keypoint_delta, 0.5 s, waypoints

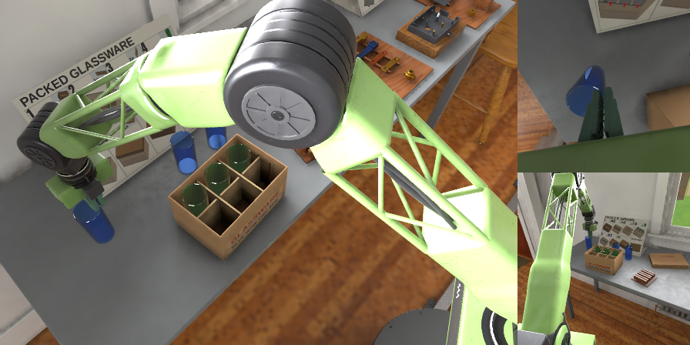R -339 795 447, 0 100 0, 64 0 77, 5. Base. Camera 907, 1 83 56, 100 -1 0

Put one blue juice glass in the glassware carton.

R510404500503500504497501497 B500500500
